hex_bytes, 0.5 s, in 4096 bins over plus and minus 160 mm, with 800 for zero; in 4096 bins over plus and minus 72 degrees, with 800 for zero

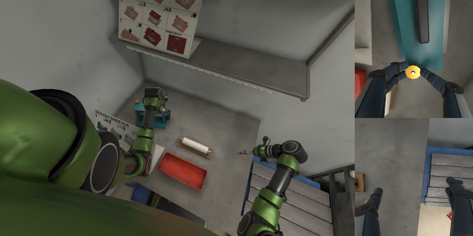R 427 805 261, 8 98 16, 96 -3 -27, 126, tips 0 -75 146, 12 74 147, -12 74 147. L -97 785 574, 0 100 0, 32 0 95, 23, tips 0 21 144, 12 -18 147, -12 -21 147. Base. Head 26 57. Camera 1808, 0 84 54, 100 0 0

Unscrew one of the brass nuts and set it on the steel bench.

7FE8098028008008000008008008008008008008008008007F78007FE800800800A6680088780D80073B8038007887FA800800800800800
